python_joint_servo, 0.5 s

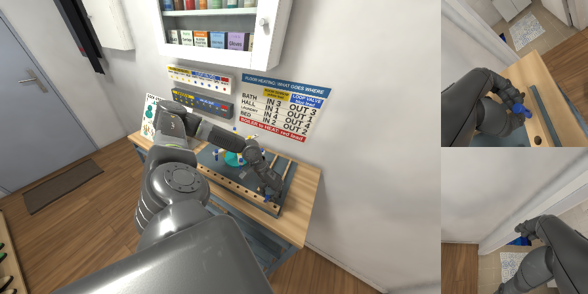R joints 126 22 -75 54 -99 102 -149, 541 -175 609, -1 0 -100, 100 0 -1, 96, tips 15 -12 123, 21 106 124, 4 106 125, -13 107 122, -28 104 102. L joints 62 84 -87 119 93 -35 -29, 344 295 83, 0 -1 -100, -57 82 0, 11, tips 15 -34 124, 24 -61 126, 6 -59 125, -10 -40 62, -21 -39 56. Torso joints 392. Base. Head 65 40. Camera 28 78 633, 32 69 -65, 90 -43 0
right.servo_j([2.198, 0.385, -1.301, 0.943, -1.736, 1.776, -2.602])
right.gripper.move(0.096)
right.move_thumb(0.015, -0.012, 0.123)
right.move_index(0.021, 0.106, 0.124)
right.move_middle(0.004, 0.106, 0.125)
right.move_ring(-0.013, 0.107, 0.122)
right.move_little(-0.028, 0.104, 0.102)
left.servo_j([1.075, 1.458, -1.513, 2.070, 1.622, -0.617, -0.505])
left.gripper.move(0.011)
left.move_thumb(0.015, -0.034, 0.124)
left.move_index(0.024, -0.061, 0.126)
left.move_middle(0.006, -0.059, 0.125)
left.move_ring(-0.010, -0.040, 0.062)
left.move_little(-0.021, -0.039, 0.056)
torso.move(0.392)
base.move(0.000, 0.000, 0.000)
head.move(1.131, 0.706)

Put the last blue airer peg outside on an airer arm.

left.servo_j([1.209, 1.556, -1.352, 2.095, 1.749, -0.844, -0.421])
left.gripper.move(0.000)
left.move_thumb(0.016, -0.047, 0.120)
left.move_index(0.022, -0.053, 0.123)
left.move_middle(0.006, -0.052, 0.122)
left.move_ring(-0.010, -0.040, 0.058)
left.move_little(-0.021, -0.040, 0.053)
